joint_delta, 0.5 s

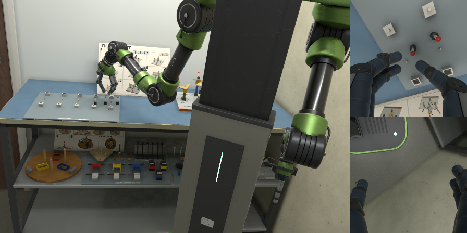R joints 0 -47 123 0 -104 0, 128 -220 758, 21 0 -98, 98 0 21, 126, tips 0 -75 146, 12 74 147, -12 74 147. L joints 68 16 101 -13 -83 -160, 255 705 935, 0 -7 -100, 0 100 -7, 21, tips 0 20 146, 12 -19 147, -12 -19 147. Torso joints 653. Base. Camera -1010 -96 1509, 86 28 -42, 36 -93 12

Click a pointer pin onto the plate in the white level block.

Ri500500500m500500500 L512506480507515492499t500500499i500499500m500500500 B500500500
